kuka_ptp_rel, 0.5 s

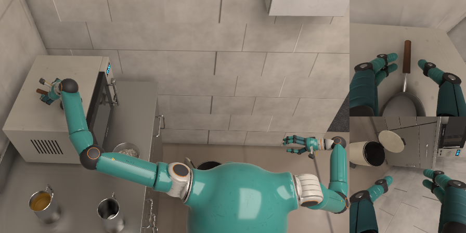R joints 16 41 15 86 103 -92 -79, 419 -313 865, 19 88 -43, 9 42 90, 59, tips 0 -39 146, 12 38 147, -12 38 147. L joints 84 112 -62 66 -109 64 -30, 416 827 1243, 44 67 -60, 90 -33 29, 39, tips 0 29 145, 12 -27 146, -12 -28 146. Torso joints 473. Camera -552 185 2309, 62 5 -78, 5 -100 -3

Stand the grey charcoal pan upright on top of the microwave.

R: PTP_REL {A1 0.09, A2 0.10, A3 0.15, A4 0.35, A5 0.10, A6 0.04, A7 0.24}
R: GRIP(59.8)
L: PTP_REL {A1 12.09, A2 4.14, A3 0.19, A4 7.82, A5 -2.28, A6 11.34, A7 -1.67}
L: GRIP(67.8)
L: SET_thumb({thumb_x 0.0, thumb_y 17.2, thumb_z 0.2})
L: SET_index({index_x 0.0, index_y -17.1, index_z 0.2})
L: SET_middle({middle_x 0.0, middle_y -16.4, middle_z -0.1})
SET_torso({t1 -1.1})
